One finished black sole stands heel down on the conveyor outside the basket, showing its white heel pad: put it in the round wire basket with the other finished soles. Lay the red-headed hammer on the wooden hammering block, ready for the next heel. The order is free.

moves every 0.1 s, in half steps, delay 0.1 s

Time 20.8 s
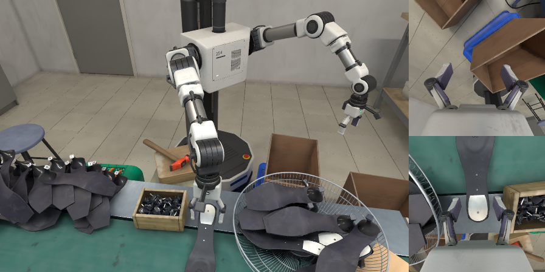C537 R497667367497599484401500516067e480588448 L655674488500600500419500441096e617574541

R498516499
hold
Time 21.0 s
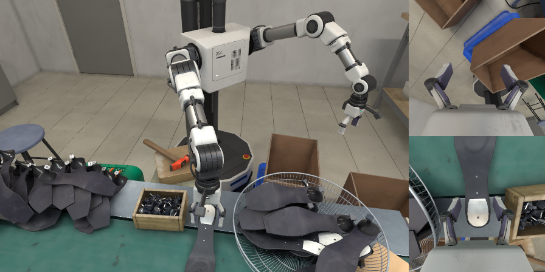C537 R497669366498599484401500516067e480589448 L655674488500600500419500441096e617574541

hold
R501496504498500499460
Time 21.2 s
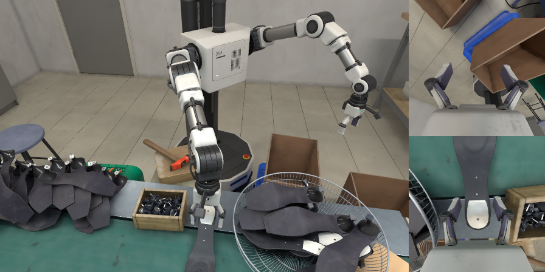C537 R497669366498599484401500516067e480590448 L655674488500600500419500441096e617574541

R501496504498500499460
R499498504500500500460
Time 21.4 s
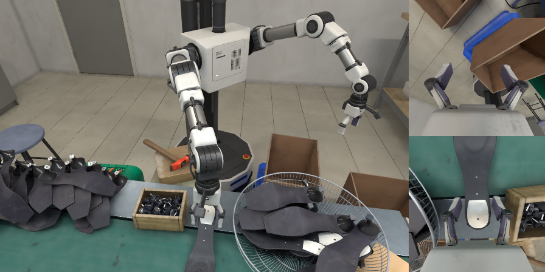C537 R497669366498599483401501516051e480590448 L655674488500600500419500441096e617575541

R499498504499500502490
R499496504499500502490
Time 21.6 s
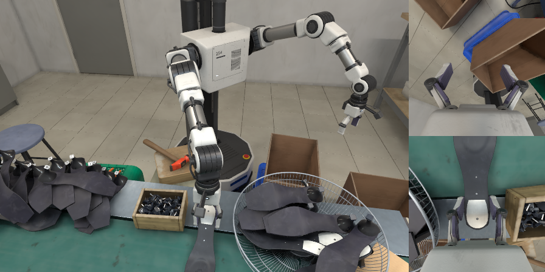C537 R497669366498599483401500516050e480590448 L655674488500600500419500441096e617575541

R501484504500500500490
R499468504
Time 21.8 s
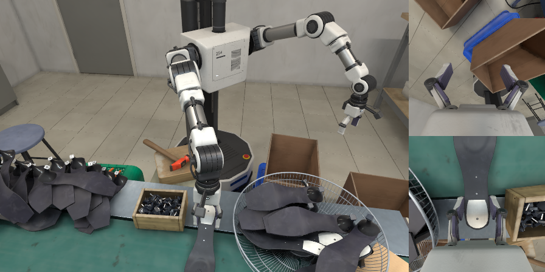C537 R497669366497599484401500516050e480589448 L655674488500600500419500441096e617575541

R499440502
R499418502
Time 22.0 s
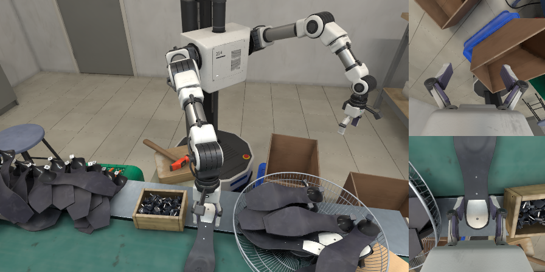C537 R497666366498599484401500516050e480588448 L655674488500600500419500441096e617575541

R501402503
R500404506
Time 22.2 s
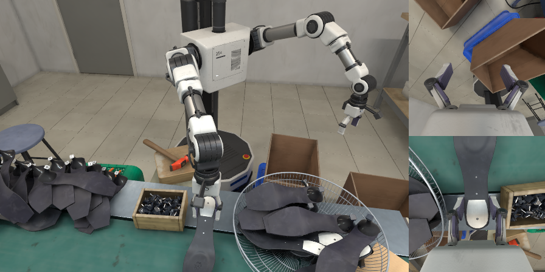C537 R497654366498599483401501516050e479583450 L655674488500600500419500441096e617574541

R499426508
R501454509
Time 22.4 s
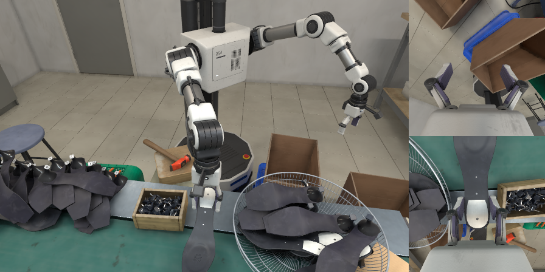C537 R497646366498599483401501516050e478579451 L655674488500600500419500441096e617575541

R502478505
hold
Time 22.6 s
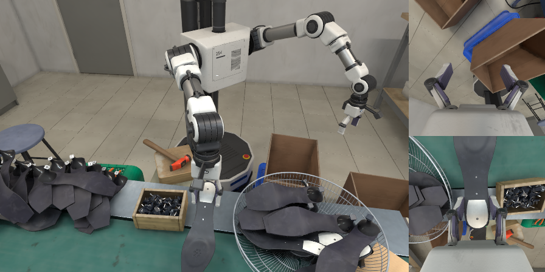C537 R497644366498599484401500516050e479578451 L655674488500600500419500441096e617575541

hold
hold
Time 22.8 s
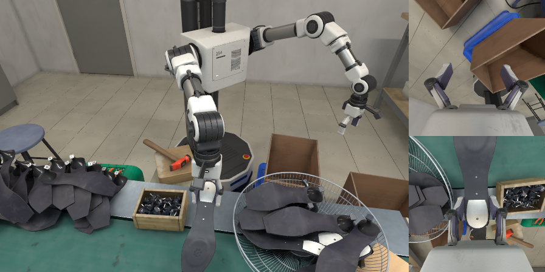C537 R497644366498599484401500516050e479579451 L655674488500600500419500441096e617575541

hold
R507486509497498501500
R518474510
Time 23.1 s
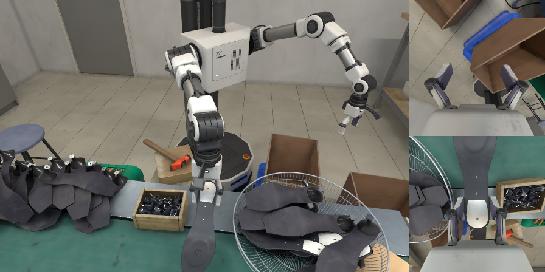C537 R498643366497599483401500516050e479578452 L655674488500600500419500441096e617575541

R539458516493492502500
R561450519490488505500
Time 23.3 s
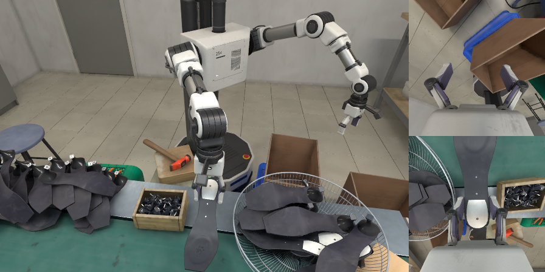C537 R501640367497598482401500514050e480575453 L655674488500600500419500441096e617575541

R586454526487482508500
R601466531487478508500
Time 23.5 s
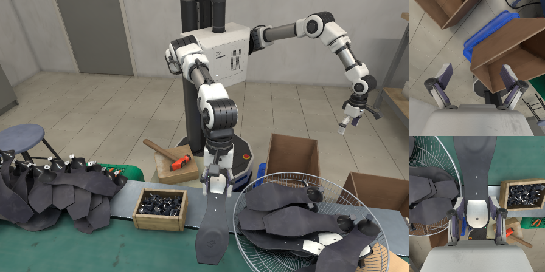C537 R509635369496597477400498508050e485570456 L655674488500600500419500441096e617575541

R609478534483476507500
R608486536483476507500
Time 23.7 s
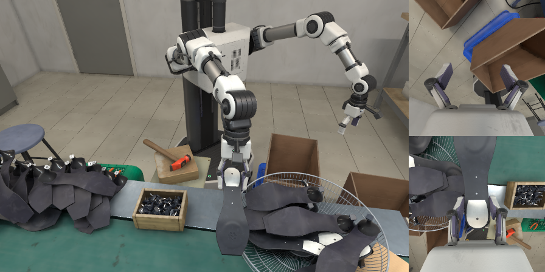C537 R521633372495596471400495500050e491567460 L655674488500600500419500441096e617575541

R612490537482474509500
R616494538482474509500
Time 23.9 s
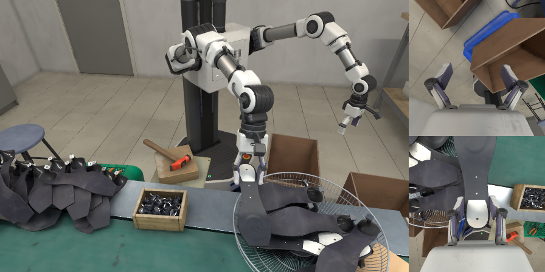C537 R532632376495594465401491491050e498565463 L655674488500600500419500441096e616575541

R616494538482474509500
R611498539483474507500
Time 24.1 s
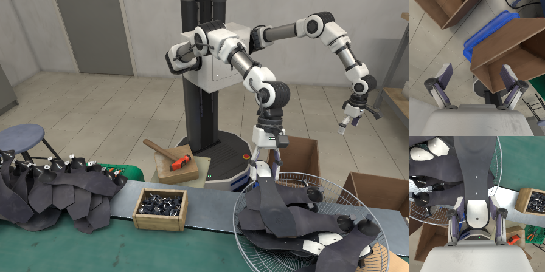C537 R544632379495591459402487483050e506564468 L655674488500600500419500441096e616575541

R599514532485478506500
R584534525488484504500
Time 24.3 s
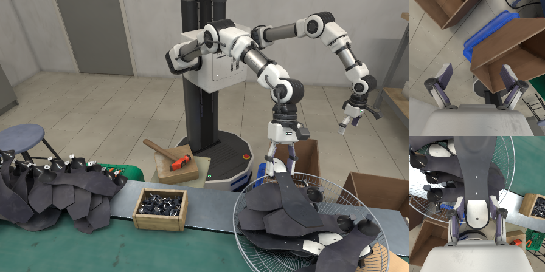C537 R554633383496588454404483476050e512565471 L655674488500600500419500441096e616574541

R560554517493490502500
R538562511496494501500
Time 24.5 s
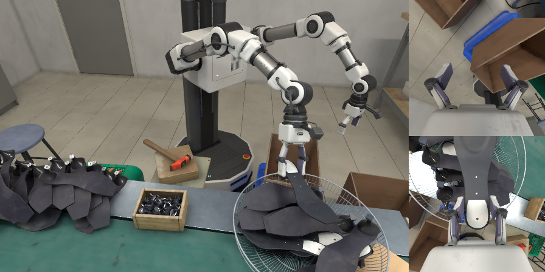C537 R560636384496587451405481473050e515567472 L655674488500600500419500441096e616574541

R519554507
R509538503
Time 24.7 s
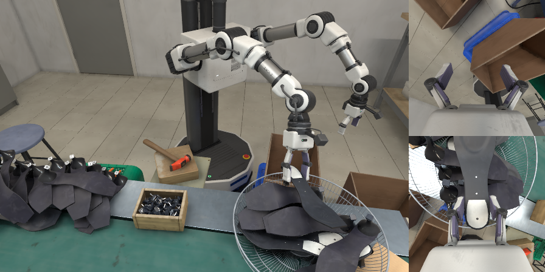C537 R564644385497587450406481472050e519572472 L655674488500600500419500441096e616574541

R501518503
R499504502
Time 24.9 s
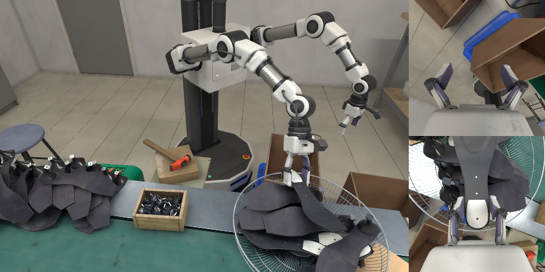C537 R565647385497587450406481472050e520573472 L655674488500600500419500441096e616574541

hold
hold
hold
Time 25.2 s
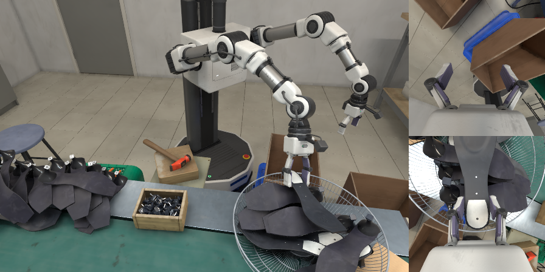C537 R565647385497587450406481472050e520574471 L655674488500600500419500441096e616574541

hold
hold
R496498501
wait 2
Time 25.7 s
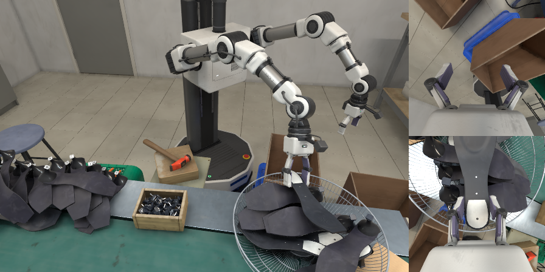C537 R564647385497587450406481472050e520574471 L655674488500600500419500441096e617574541

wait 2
R499500504
R499504502
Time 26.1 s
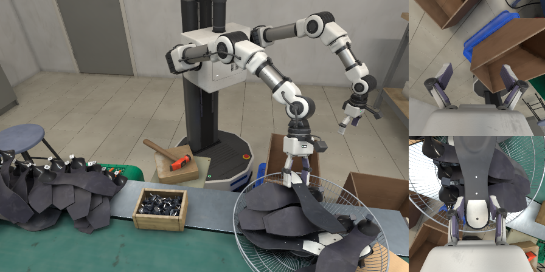C537 R564647385497587450406481472050e520574471 L655674488500600500419500441096e616574541

R499508502
R499510502
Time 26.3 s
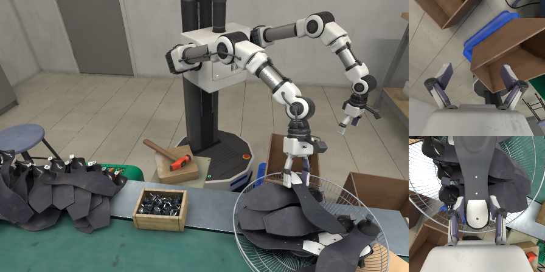C537 R565648384497587450406481472050e520575471 L655674488500600500419500441096e616574541

R499510502
R499508502
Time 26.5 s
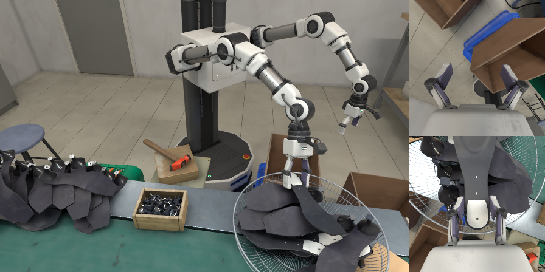C537 R565649384497587450406481472050e520575471 L655674488500600500419500441096e616574541

R499508502
R499508502
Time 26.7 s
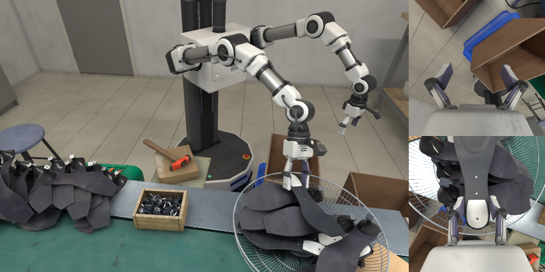C537 R565650384497587450406481472050e520576471 L655674488500600500419500441096e616574541

R497496503
hold
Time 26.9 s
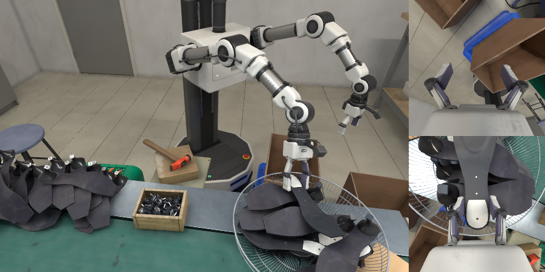C537 R565651384497587450406481472050e520576471 L655674488500600500419500441096e616574541

hold
hold
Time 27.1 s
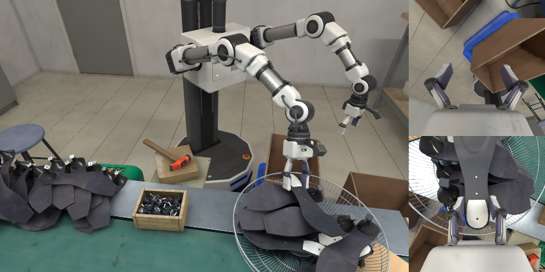C537 R565650384497587450406481472050e520576471 L655674488500600500419500441096e617574541

R499498502
hold
R499498502500500500514
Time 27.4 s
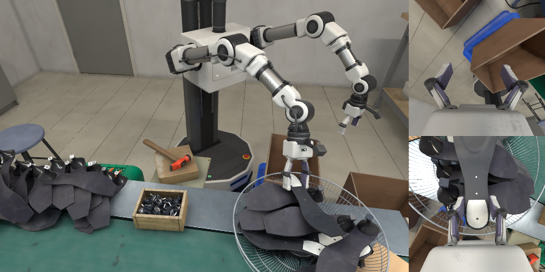C537 R565650384497587450406481472050e520576471 L655674488500600500419500441096e617574541

R497498501498500499512
hold
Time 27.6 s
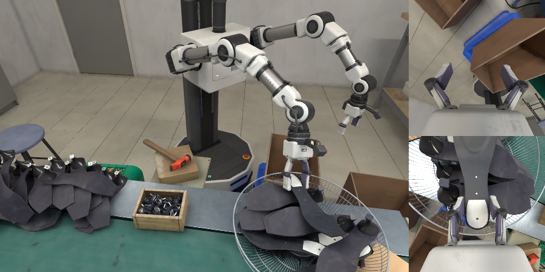C537 R565650384497587450406481472057e520576471 L655674488500600500419500441096e617574541

hold
R499498504
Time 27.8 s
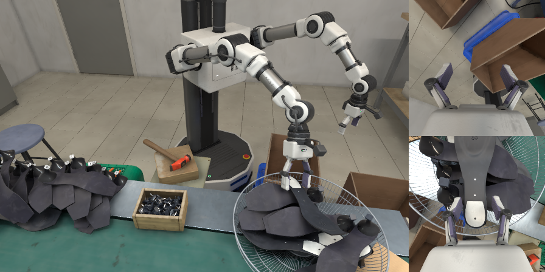C537 R565650384497586450406481472063e520576471 L655674488500600500419500441096e617574541

R498490506
R499480508500500500504
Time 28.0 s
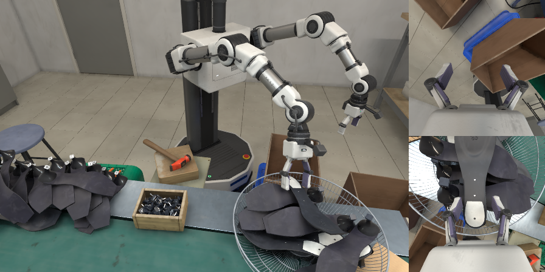C537 R565650384497586450406481472063e520575471 L655674488500600500419500441096e617574541

R495458515504498499500
R490440524507498498518
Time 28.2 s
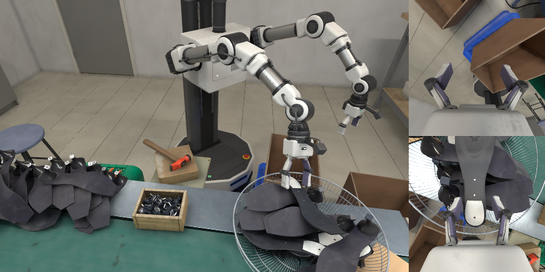C537 R565648385497586450406481472066e520573472 L655674488500600500419500441096e617574541

R477422534517496495500
R464416543526494492515
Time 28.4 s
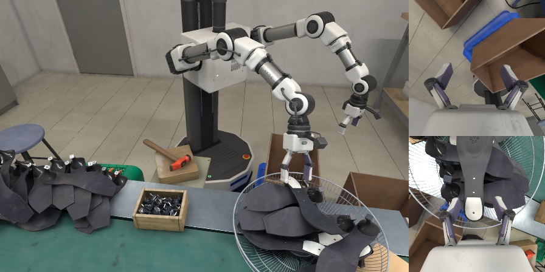C537 R564641388499588452406483471081e517566474 L655674488500600500419500441096e617574541

R456418542529492489500
R457426538529492489505
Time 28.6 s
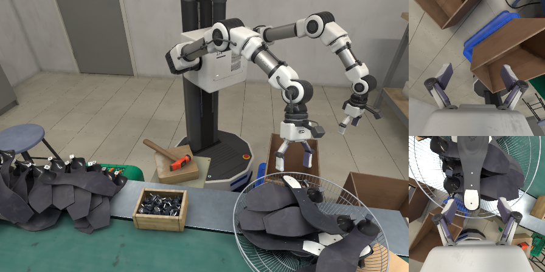C537 R561635391501591459406487468091e514563475 L655674488500600500419500441096e617574541

R466444531523494493500
R478464522516496497500
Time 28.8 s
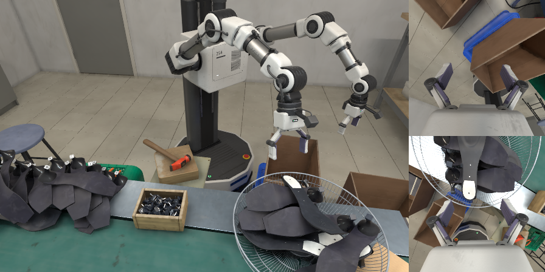C537 R556626395507595469407495464096e507555476 L655674488500600500419500441096e617575541

R489482513
R495494507503500499500
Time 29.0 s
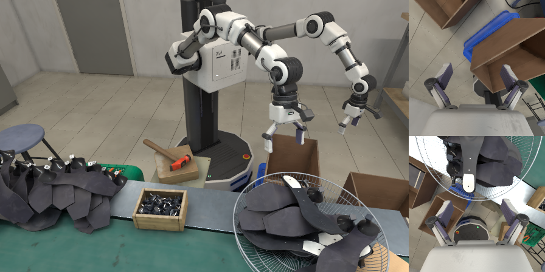C537 R554623397508596474407498462096e506554476 L655674488500600500419500441096e617575541

hold
hold
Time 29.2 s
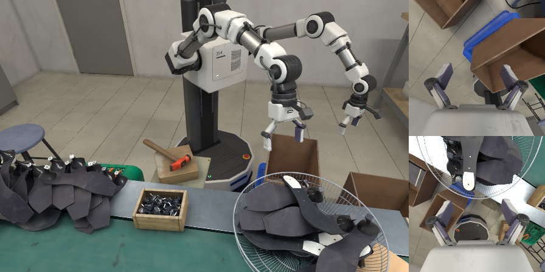C537 R554623397509596474407498462096e505553476 L655674488500600500419500441096e617575541

hold
hold
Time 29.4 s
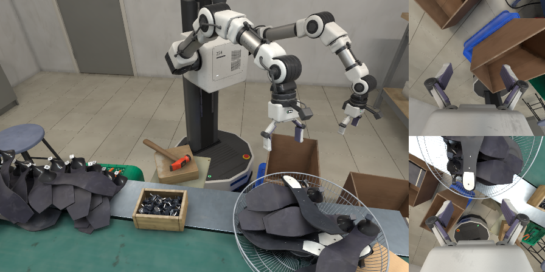C537 R554623397509596474407498463096e505553476 L655674488500600500419500441096e617575541

hold
hold
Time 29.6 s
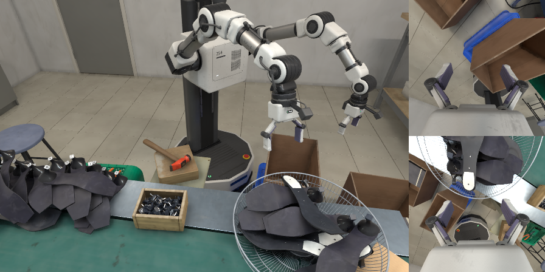C537 R554623397509596474407498463096e505553476 L655674488500600500419500441096e617575541

hold
hold
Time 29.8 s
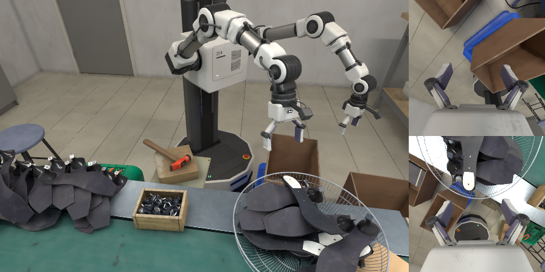C537 R554623397509596474407498463096e505553476 L655674488500600500419500441096e617575541

hold
hold
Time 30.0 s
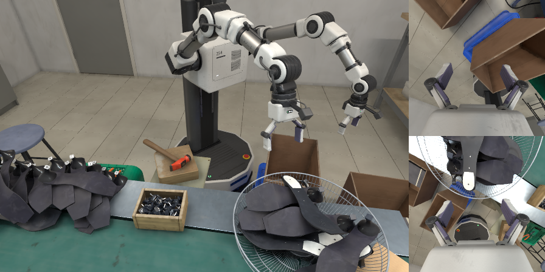C537 R554623397509596474407498463096e505553476 L655674488500600500419500441096e617575541

done
